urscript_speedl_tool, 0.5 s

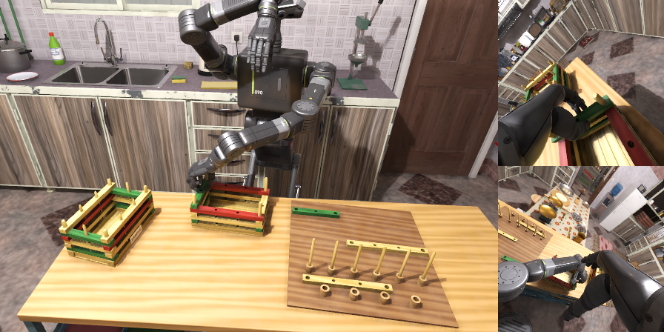R 61 304 1100, 0 100 0, -26 0 -97, 96, tips 15 -12 123, 21 106 124, 4 106 125, -13 107 122, -28 104 102. L -154 704 955, -4 100 -1, 98 4 -19, 18, tips 15 -30 124, 24 -63 125, 6 -62 125, -10 -43 56, -22 -42 51. Base. Camera 806, 1 54 84, 100 -2 0

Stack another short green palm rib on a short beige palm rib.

speedl(in_tool([0.000, 0.000, 0.000, 0.00, 0.00, 0.00]), a=5) # right
rq_move(0) # right
set_thumb([0.000, 0.000, 0.000]) # right
set_index([0.000, 0.000, 0.000]) # right
set_middle([0.000, 0.000, 0.000]) # right
set_ring([0.000, 0.000, 0.000]) # right
set_little([0.000, 0.000, 0.000]) # right
speedl(in_tool([0.000, 0.000, 0.006, 0.00, 0.00, 0.00]), a=5) # left
rq_move(246) # left
set_thumb([-0.002, 0.013, 0.005]) # left
set_index([0.003, -0.008, 0.001]) # left
set_middle([0.000, -0.007, 0.004]) # left
set_ring([0.000, 0.000, 0.000]) # left
set_little([0.000, 0.000, 0.000]) # left
set_base([0.000, 0.000, 0.000])
